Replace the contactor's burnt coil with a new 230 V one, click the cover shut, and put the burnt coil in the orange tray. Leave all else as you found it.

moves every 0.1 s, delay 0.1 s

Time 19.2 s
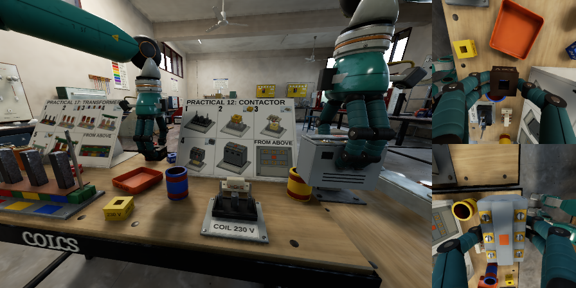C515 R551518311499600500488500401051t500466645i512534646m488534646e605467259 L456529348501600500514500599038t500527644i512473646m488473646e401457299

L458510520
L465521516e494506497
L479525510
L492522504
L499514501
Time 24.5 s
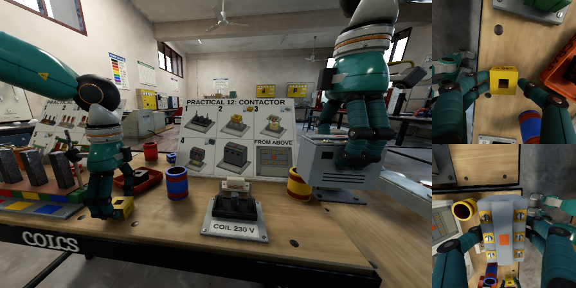C515 R551518311500600500488500401051t500466645i512534646m488534646e605467259 L445554321501600500498501600045t500530646i512469647m488469647e386461289

Lt500483495i500513497m500513497
Lt500471488i500521493m500521493
Lt500468486i500524492m500524492
Lt500468486i500526492m500526492
hold
hold
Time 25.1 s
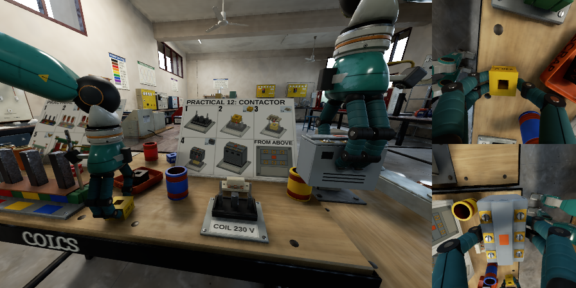C515 R551518311500600500488500401051t500466645i512534646m488534646e605467259 L445554321501600500498500600038t500526644i512472646m488472646e386462289

L500491500t500469487
L500482500
L500473500e496485494
L500470499e497484494
L500474500
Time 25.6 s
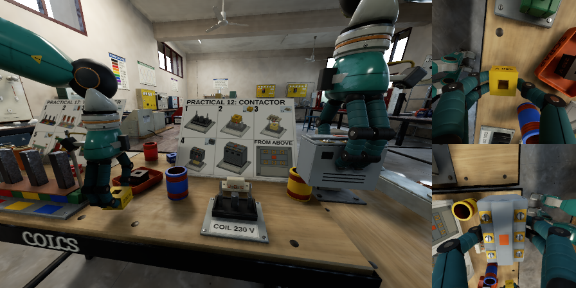C515 R551518311500600500488500401051t500466645i512534646m488534646e605467259 L445545322501600500497500600038t500526644i512472646m488472646e385458287

L500482500
L500490500
hold
hold
L502489500
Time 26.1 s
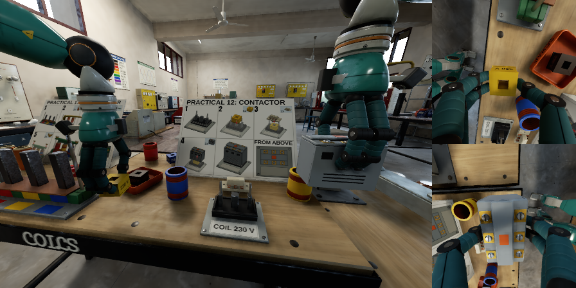C515 R551518311500600500488500401051t500466645i512534646m488534646e605467259 L445539321501600500498500600038t500526644i512472646m488472646e384455285

L506479500
L519476500500501500500
L534480500500503500500
L546488501499503500500
L551496501499503501500e538502529
